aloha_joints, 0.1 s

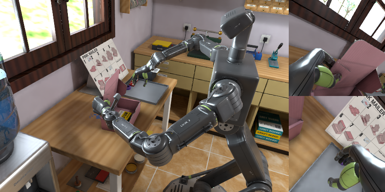R joints 88 62 -104 107 50 -49 60, 532 -280 916, 4 1 -100, 100 5 4, 49, tips 15 15 125, 21 79 125, 4 79 126, -13 80 122, -27 82 109. L joints 57 46 -73 86 -10 8 145, 602 88 993, 12 -94 -32, -98 -5 -21, 2, tips 14 -39 123, 18 -56 125, 4 -56 123, -14 -55 122, -27 -57 109. Torso joints 437. Base. Camera 141 1022 1644, 22 -83 -52, -96 -29 5
[1.002, 0.803, -1.281, 1.498, -0.168, 0.148, 2.537, 0.02, 0.014, -0.039, 0.123, 0.018, -0.056, 0.125, 0.004, -0.056, 0.123, -0.014, -0.055, 0.122, -0.027, -0.057, 0.109, 1.537, 1.077, -1.817, 1.860, 0.870, -0.861, 1.044, 0.51, 0.015, 0.015, 0.125, 0.021, 0.079, 0.125, 0.004, 0.079, 0.126, -0.013, 0.080, 0.122, -0.027, 0.082, 0.109, 0.437, 0.000, 0.000, 0.000]

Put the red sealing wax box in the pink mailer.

[1.003, 0.802, -1.285, 1.496, -0.168, 0.144, 2.539, 0.00, 0.014, -0.064, 0.112, 0.020, -0.039, 0.117, 0.004, -0.048, 0.120, -0.012, -0.049, 0.120, -0.027, -0.057, 0.109, 1.517, 1.085, -1.816, 1.704, 0.957, -0.753, 0.896, 0.52, 0.015, 0.015, 0.125, 0.021, 0.079, 0.125, 0.003, 0.079, 0.125, -0.013, 0.080, 0.122, -0.027, 0.081, 0.109, 0.437, 0.000, 0.000, 0.000]
